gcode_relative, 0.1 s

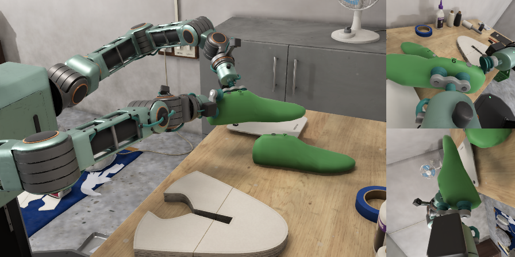R 511 348 170, 26 94 -21, -6 -20 -98, 40. L 537 412 163, 59 -63 -50, -73 -69 0, 0. Camera 944 -610 637, -42 78 -46, 89 45 -4

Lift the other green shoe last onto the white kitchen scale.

T1 G91 G1 X3.3 Y7.6 Z-0.6 A0.2 B0.0 C-0.2 S40.0
T2 G91 G1 X0.9 Y10.2 Z-1.0 A-0.4 B-0.1 C3.5 S0.0
